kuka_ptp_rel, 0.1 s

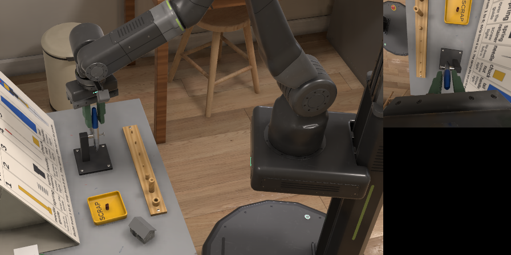R joints -21 37 80 0 63 -103, 568 121 938, 0 0 -100, 83 55 0, 22. Torso joints 419. Camera 308 1238 1991, 2 -73 -69, -100 -7 5

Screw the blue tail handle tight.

PTP_REL {A1 -0.02, A2 -0.08, A3 0.19, A4 0.05, A5 -0.32, A6 -11.32}
